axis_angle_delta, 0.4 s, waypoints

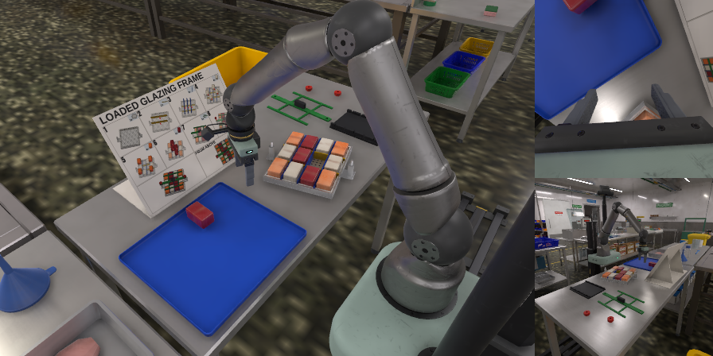R 546 -23 94, 0 -1 -100, 87 -49 0, 80. Base. Camera -8 547 749, 48 -58 -65, -78 -63 -1

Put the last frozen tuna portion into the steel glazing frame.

position: 2.8 13.4 -1.0; rotation: 0.02 0.00 1.00 25.9; gripper: 8.3
